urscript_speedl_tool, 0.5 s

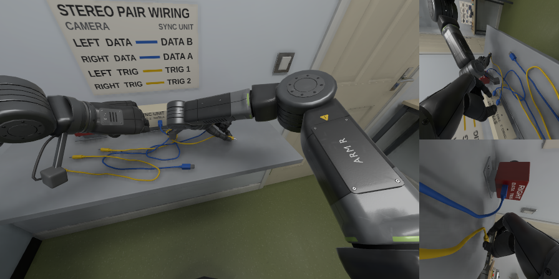R 82 366 441, 77 62 -17, 22 0 97, 0, tips 14 37 124, 16 59 126, 6 44 70, -10 40 62, -21 39 56. L -198 264 335, -18 71 69, -97 0 -24, 10, tips 15 -29 125, 15 -64 125, 6 -44 74, -10 -40 66, -21 -40 60. Base. Camera 396, 2 66 76, 100 -3 0

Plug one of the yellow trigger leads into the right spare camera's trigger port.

speedl(in_tool([-0.006, 0.000, -0.008, 0.00, 0.00, 0.00]), a=5) # right
rq_move(255) # right
set_thumb([-0.001, -0.009, 0.004]) # right
set_index([-0.001, 0.010, 0.006]) # right
set_middle([0.000, 0.001, -0.009]) # right
set_ring([0.000, 0.002, -0.007]) # right
set_little([-0.002, 0.002, -0.006]) # right
speedl(in_tool([0.000, 0.000, -0.001, 0.00, 0.00, 0.00]), a=5) # left
rq_move(229) # left
set_thumb([0.000, 0.000, 0.000]) # left
set_index([0.000, 0.000, 0.000]) # left
set_middle([0.000, 0.000, 0.000]) # left
set_ring([0.000, 0.000, 0.000]) # left
set_little([0.000, 0.000, 0.000]) # left
set_base([0.000, 0.000, 0.000])
